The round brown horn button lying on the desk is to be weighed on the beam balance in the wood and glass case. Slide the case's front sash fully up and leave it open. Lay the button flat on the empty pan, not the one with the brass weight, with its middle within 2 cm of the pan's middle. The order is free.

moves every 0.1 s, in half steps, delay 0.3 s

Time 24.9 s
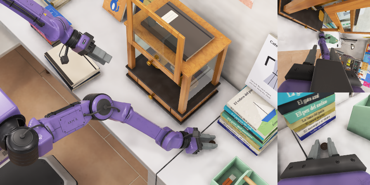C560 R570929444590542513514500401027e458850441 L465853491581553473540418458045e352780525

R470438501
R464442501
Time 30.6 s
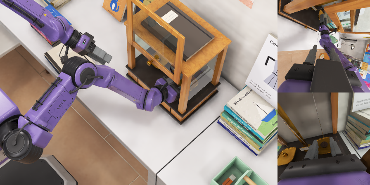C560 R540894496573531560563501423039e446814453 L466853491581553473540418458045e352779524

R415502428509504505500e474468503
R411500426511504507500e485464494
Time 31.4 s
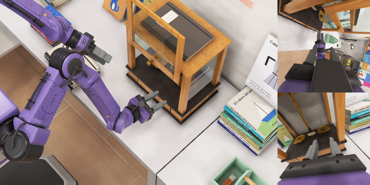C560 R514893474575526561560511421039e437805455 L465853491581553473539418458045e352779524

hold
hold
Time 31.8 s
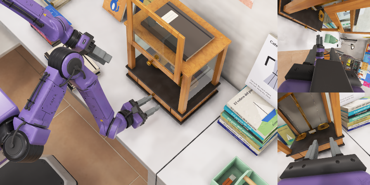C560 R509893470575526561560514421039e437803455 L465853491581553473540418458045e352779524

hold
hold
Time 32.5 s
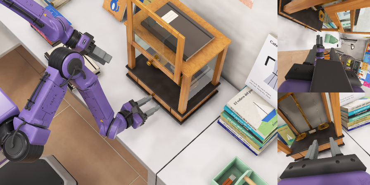C560 R509894470575526561560514421039e437803455 L465853491581553473540418458045e352779524

done
